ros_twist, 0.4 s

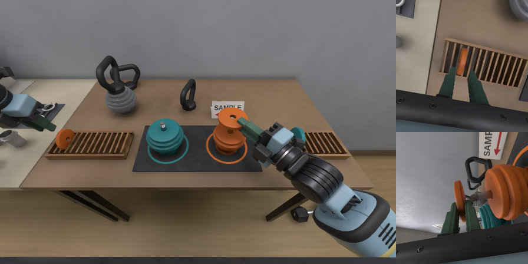R 510 -123 926, 79 62 -1, -1 -1 -100, 13. L 519 453 906, 24 -1 -97, 0 -100 1, 24. Base. Head 0 50. Camera 209 0 1251, 64 0 -77, 0 -100 0

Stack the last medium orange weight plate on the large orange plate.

right_twist: {linear: {x: 0.000, y: 0.000, z: 0.000}, angular: {x: 0.00, y: 0.00, z: 0.00}}
right_gripper: {position: 0.000}
left_twist: {linear: {x: -0.001, y: 0.003, z: -0.027}, angular: {x: 0.00, y: 0.00, z: 0.00}}
left_gripper: {position: 0.024}
cmd_vel: {linear: {x: 0.000, y: 0.000}, angular: {z: 0.000}}
head: {pan: 0.00, tilt: 0.00}
